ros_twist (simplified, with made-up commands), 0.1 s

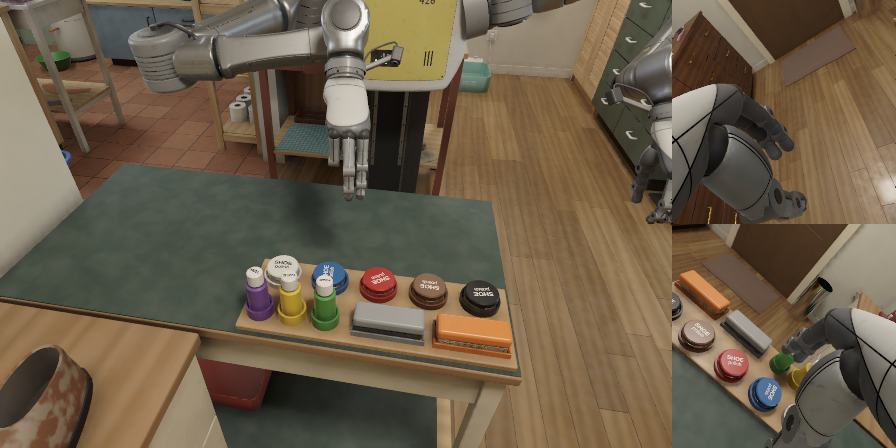R 573 -121 989, 2 0 -100, 100 1 2, 104, tips 9 -10 133, 26 112 135, 7 112 136, -11 43 71. L 565 401 922, 0 0 -100, -100 -9 0, 42, tips 14 -21 135, 25 -80 135, 7 -80 135, -12 -81 131. Base. Camera 1193 -137 1376, -78 -2 -63, -2 100 0

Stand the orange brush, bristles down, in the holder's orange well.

finished: true
